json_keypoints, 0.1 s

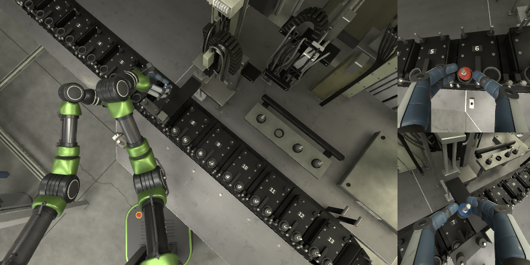R 731 -226 1229, 4 -72 -69, -93 -28 24, 19, tips 0 -19 145, 12 13 144, -12 22 147. L 795 -14 1089, 59 -36 -72, -70 -67 -24, 31, tips 0 25 145, 12 -20 145, -12 -27 147. Camera 369 -331 2085, 20 -1 -98, -7 -100 -1
{"right": {"points": [726.8, -139.8, 1311.8, 749.5, -220.8, 1224.0, 713.3, -231.5, 1233.2], "thumb": [0.0, -18.6, 145.5], "index": [11.5, 12.9, 144.4], "middle": [-11.5, 21.6, 146.6]}, "left": {"points": [723.8, 29.8, 1175.0, 777.3, -30.7, 1082.8, 812.9, 3.0, 1095.1], "thumb": [0.0, 24.5, 145.0], "index": [11.5, -19.7, 145.1], "middle": [-11.5, -26.6, 146.7]}}

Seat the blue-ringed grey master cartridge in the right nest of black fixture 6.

{"right": {"points": [752.0, -96.5, 1303.4, 775.7, -177.9, 1217.6, 754.5, -186.3, 1223.0], "thumb": [0.0, -11.7, 143.4], "index": [11.5, 13.5, 144.4], "middle": [-11.5, 9.4, 142.8]}, "left": {"points": [719.1, 71.1, 1211.6, 765.8, 4.2, 1116.9, 814.9, 50.7, 1134.0], "thumb": [0.0, 32.3, 145.5], "index": [11.5, -31.0, 146.6], "middle": [-11.5, -31.9, 146.7]}}
